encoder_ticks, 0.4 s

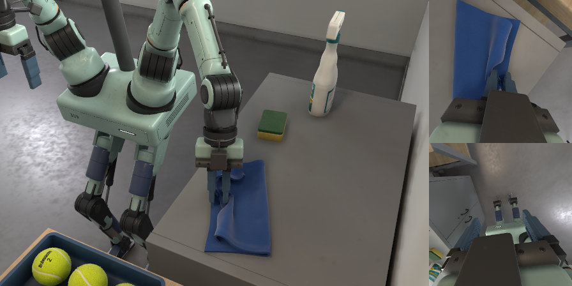R joints -46 19 0 81 -20 89 46, 296 23 1095, 0 0 -100, 0 -100 0, 94. L joints 19 6 -26 97 3 41 -27, 295 530 931, 28 12 -95, 38 -93 0, 18. Torso joints 280. Camera 872 791 1581, -71 -33 -63, -43 91 0
1529,2260,2048,2970,1820,3059,2571,94,2260,2114,1750,3153,2080,2518,1738,18,280

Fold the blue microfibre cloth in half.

1529,2260,2048,2970,1820,3059,2571,94,2258,2109,1750,3134,2075,2541,1743,16,280
